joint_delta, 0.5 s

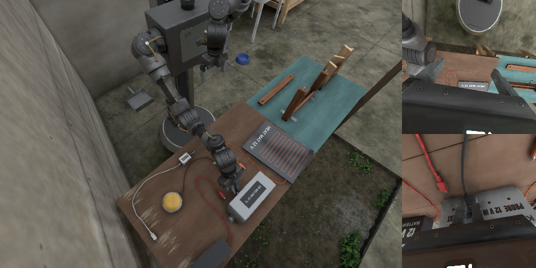R joints 45 -2 3 68 16 -87 -23, 745 -268 50, 44 4 -90, -10 99 0, 13. L joints 140 -7 -102 117 -48 36 -137, 312 -53 293, 0 0 -100, 0 100 0, 110. Torso joints 705. Base. Camera 853 -560 964, -40 33 -85, 62 79 1

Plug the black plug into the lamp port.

R521497507456494523502488 L499500498499500500498500 B500500500
